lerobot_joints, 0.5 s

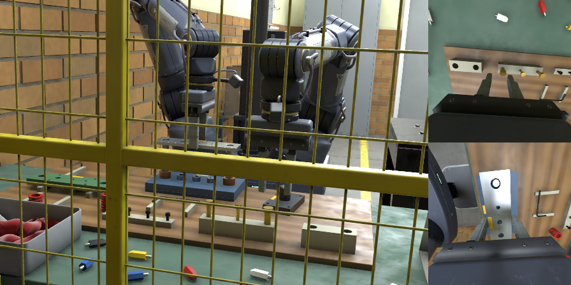R joints -17 25 19 105 -27 66 -41, 389 -52 130, 0 0 -100, 100 0 0, 52. L joints -6 56 6 44 -24 84 13, 645 169 114, 0 0 -100, 0 -100 0, 34. Torso joints 480. Base. Camera 1566 296 376, -95 -25 -20, -26 96 4
{"right_j1.pos": -16.9, "right_j2.pos": 25.5, "right_j3.pos": 18.6, "right_j4.pos": 104.5, "right_j5.pos": -26.9, "right_j6.pos": 65.6, "right_j7.pos": -41.2, "right_grip.pos": 47, "left_j1.pos": -6.1, "left_j2.pos": 55.8, "left_j3.pos": 5.6, "left_j4.pos": 43.9, "left_j5.pos": -24.3, "left_j6.pos": 84.0, "left_j7.pos": 12.7, "left_grip.pos": 31, "t1.pos": 479.9, "forward.pos": 0.0, "left.pos": 0.0, "turn_left.pos": 0.0}

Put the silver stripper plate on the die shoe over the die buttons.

{"right_j1.pos": -14.7, "right_j2.pos": 30.1, "right_j3.pos": 18.5, "right_j4.pos": 108.5, "right_j5.pos": -31.4, "right_j6.pos": 58.0, "right_j7.pos": -38.0, "right_grip.pos": 38, "left_j1.pos": -6.1, "left_j2.pos": 55.8, "left_j3.pos": 5.6, "left_j4.pos": 44.1, "left_j5.pos": -24.3, "left_j6.pos": 83.9, "left_j7.pos": 12.8, "left_grip.pos": 31, "t1.pos": 480.4, "forward.pos": 0.1, "left.pos": 0.0, "turn_left.pos": 0.0}
